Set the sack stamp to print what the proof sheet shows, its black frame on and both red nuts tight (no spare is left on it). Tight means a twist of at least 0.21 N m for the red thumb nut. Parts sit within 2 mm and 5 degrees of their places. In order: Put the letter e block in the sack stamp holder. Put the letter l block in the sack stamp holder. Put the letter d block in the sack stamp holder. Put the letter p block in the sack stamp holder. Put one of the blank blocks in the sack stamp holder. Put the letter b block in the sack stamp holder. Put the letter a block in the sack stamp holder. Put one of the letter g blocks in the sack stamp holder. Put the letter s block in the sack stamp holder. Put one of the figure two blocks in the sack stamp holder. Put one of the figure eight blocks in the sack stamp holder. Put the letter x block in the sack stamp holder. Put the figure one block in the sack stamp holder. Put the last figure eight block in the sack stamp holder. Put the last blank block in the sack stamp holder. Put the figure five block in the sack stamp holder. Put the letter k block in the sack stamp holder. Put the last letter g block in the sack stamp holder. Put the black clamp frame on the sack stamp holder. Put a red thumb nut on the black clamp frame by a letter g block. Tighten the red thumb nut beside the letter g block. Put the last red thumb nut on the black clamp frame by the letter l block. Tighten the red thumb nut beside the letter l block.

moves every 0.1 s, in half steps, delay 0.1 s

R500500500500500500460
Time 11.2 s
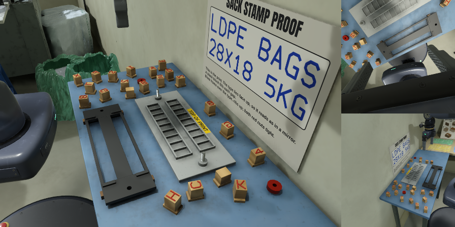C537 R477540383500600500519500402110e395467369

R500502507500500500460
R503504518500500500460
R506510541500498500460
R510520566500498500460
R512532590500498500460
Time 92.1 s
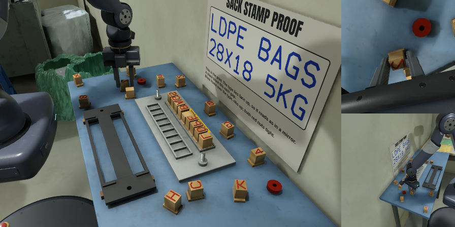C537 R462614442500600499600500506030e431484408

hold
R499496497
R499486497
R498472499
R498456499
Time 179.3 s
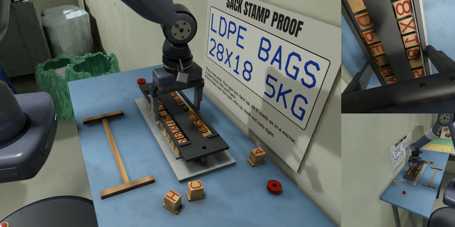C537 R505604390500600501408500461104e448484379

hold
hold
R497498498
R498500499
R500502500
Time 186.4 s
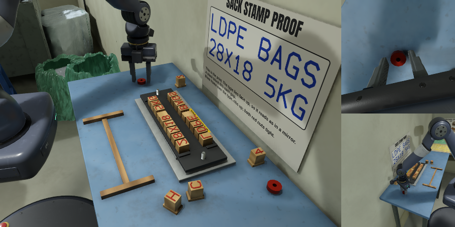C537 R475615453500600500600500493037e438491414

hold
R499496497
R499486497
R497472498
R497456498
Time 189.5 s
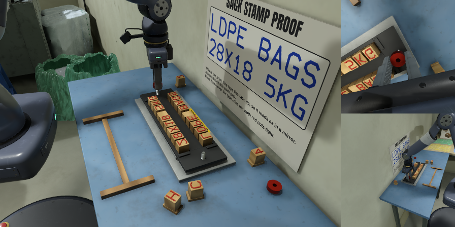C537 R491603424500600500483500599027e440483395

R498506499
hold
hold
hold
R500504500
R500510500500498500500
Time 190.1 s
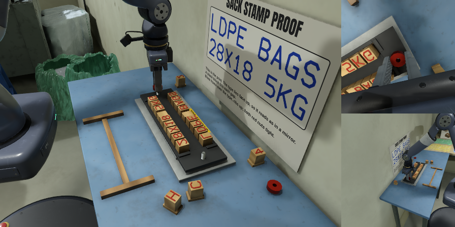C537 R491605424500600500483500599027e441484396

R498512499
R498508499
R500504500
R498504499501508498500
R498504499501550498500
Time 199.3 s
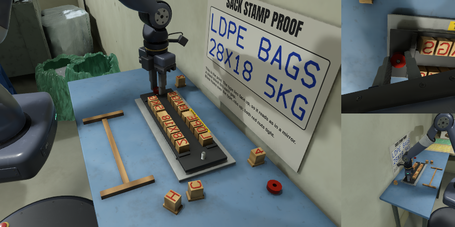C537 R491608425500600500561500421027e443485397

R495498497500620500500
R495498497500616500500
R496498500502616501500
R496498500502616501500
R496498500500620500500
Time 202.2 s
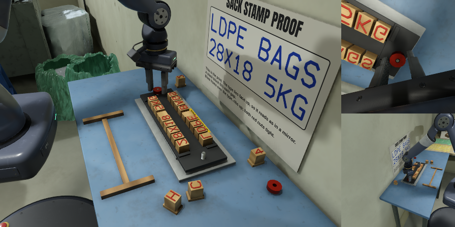C537 R490608425500600500404500528035e442485397

R499498497500384500500
R499498497500382500500
R498498499500382500500
R498500499500380500500
R499498497500384500500
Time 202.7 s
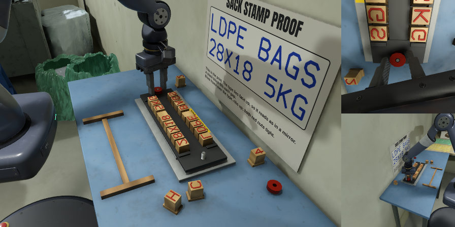C537 R490608425501600500432500427035e442485397

R499498497500382500500
R498498499500382500500
R498500499500384500500
R499500497500380500500
R501500498500380500500
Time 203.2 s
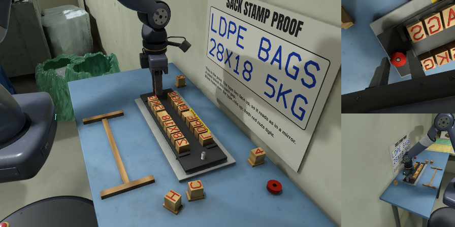C537 R490608425500600500534500406035e442485397

R500498500498382499500
R498498499498382499500
R498498499500384500500
R499500497500382500500
R501500498500382500500
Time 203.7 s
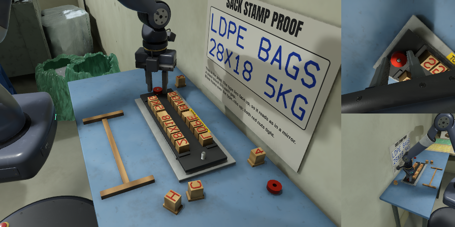C537 R490608425500600500600500500035e442485397

R499500497500382500500
R499498497500384500500
R499498497500384500500
R500498500500382500500
R498498499500382500500
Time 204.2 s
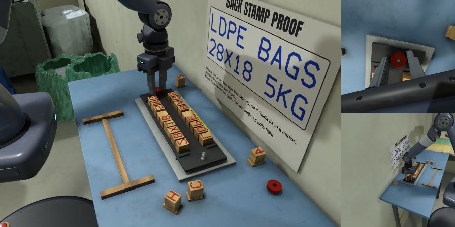C537 R490608424500600500555500584035e443485397

R498498499500382500480
R498498499500412500500
R498500499500462500500
hold
hold
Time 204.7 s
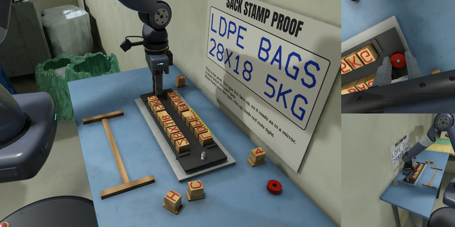C537 R490608424500600500474500597028e443485397

R498500499501530498500
R498500499501578498500
R498500499500608500500
R498500499502616501500
R498500499502618501500
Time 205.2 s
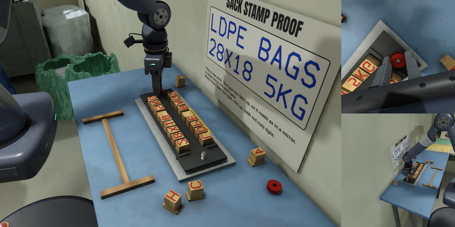C537 R490608424500600500523500597028e442485397

R498500499500618500500
R498500499500620500500
R498500499500618500500
R498500499500620500500
R498500499500616500500
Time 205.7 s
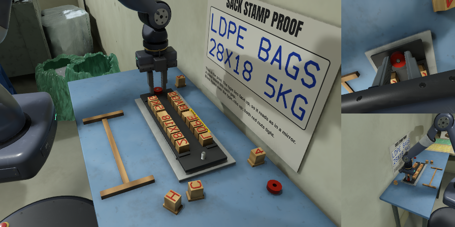C537 R490608425500600500597500523028e443485397

R498500499500616500500
R498500499500618500500
R498500499501620498500
R497500498501618498500
R497500498500618500500
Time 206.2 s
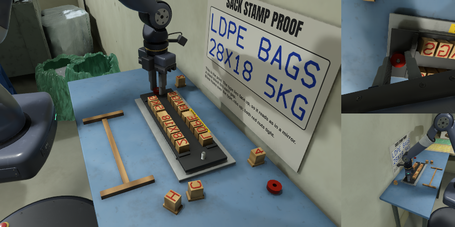C537 R491608425500600500565500424028e443486397

R497500498502616501500
R496500500502618501500
R496500500502620501500
R496500500500616500500
R496500500500616500500
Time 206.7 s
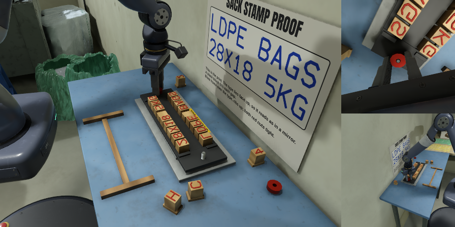C537 R491608424500600500460500408028e443486397

R497500501502618501500
R497500501503620499500
R497500501501620498500
R497500501500616500500
R497500501502618501500
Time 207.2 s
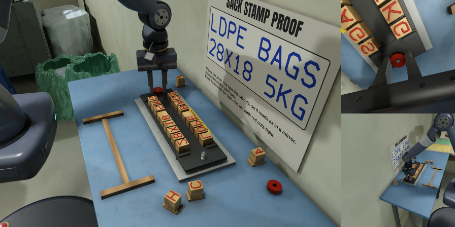C537 R491608424500600500400500494028e443486397

R497500501503618499500
R497500501500588500500
R497500501500542500500
hold
hold
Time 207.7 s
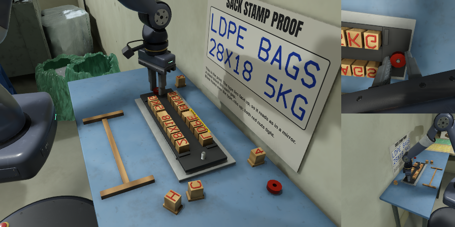C537 R490608424500600500429500570028e443486397

R498498499500500500500
hold
hold
hold
R498498499500500500500
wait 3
R498498499500500500515
R498498499500500500508
hold
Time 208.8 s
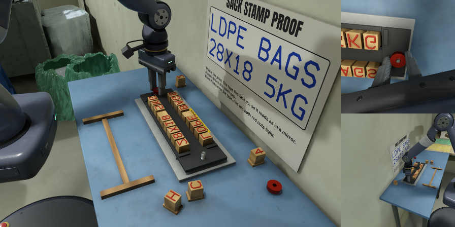C537 R490608424500600500430500571033e443485397

hold
R499500497500498500500
R501500498500464500500
R500498500500420500500
R498498499500394500500
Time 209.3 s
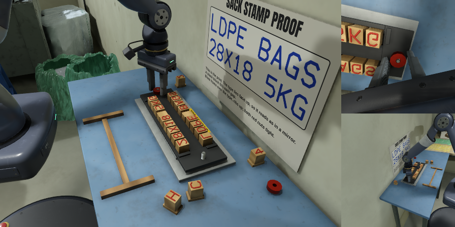C537 R491608424500600499418500557036e443486397

R498498499500384500500
R498498499500384500500
R499498502502382501500
R498500499502380501500
R499500497500382500500
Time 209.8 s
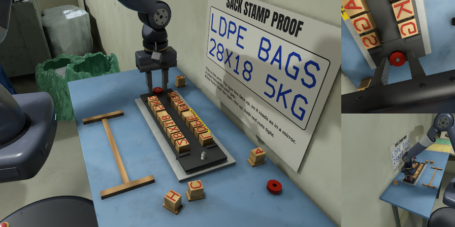C537 R490608425500600500412500453036e443485397

R499498497500382500500
R500498500500384500500
R498498499500382500500
R499498497500382500500
R499498497500382500500
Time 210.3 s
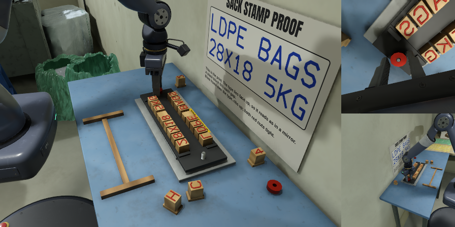C537 R490608425500600500502500400036e443485397

R499500497500382500500
R498500499500384500500
R498500499500382500500
R499500497500382500500
R499498497500382500500
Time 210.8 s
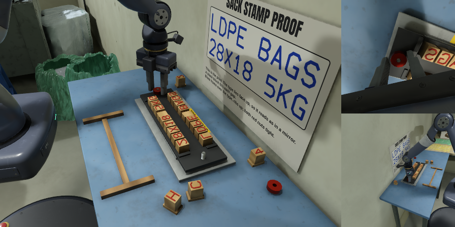C537 R490608425500600500590500457036e443486397

R499498497500382500500
R498498499500382500500
R498498499500384500500
R498498499500384500500
R499498497500384500500
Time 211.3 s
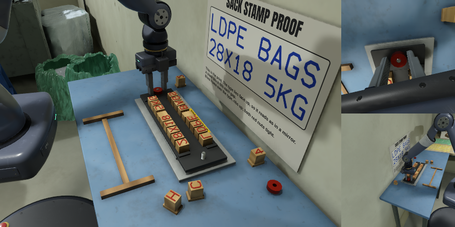C537 R490608424500600500579500561036e443486397

R501500498500380500500
R500500500501382498500
R498500499500382500480
R499500497500412500500
R501500498500458500500
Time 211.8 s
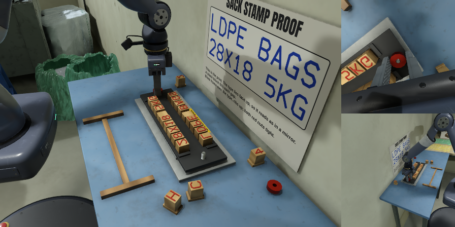C537 R490608424500600499483501599029e443486397

hold
hold
R500500500501532498500
R500498500501580498500
R500498500500610500500
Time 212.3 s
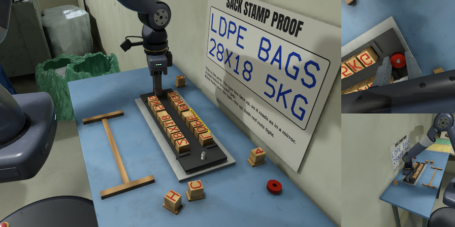C537 R490609424500600500490501600028e443486397

R500498500502618501500
R500498500501620498500
R501498498501616498500
R499498497500618500500
R499498497500618500500
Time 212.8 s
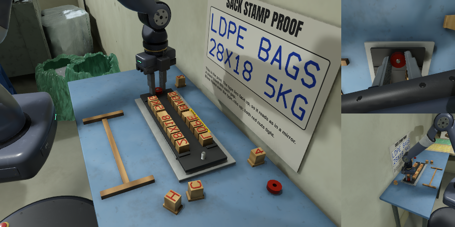C537 R490609425500600500584500554028e443486397

R498498496500618500500
R498498496500620500500
R498498496500616500500
R498498496500618500500
R497500498500618500500
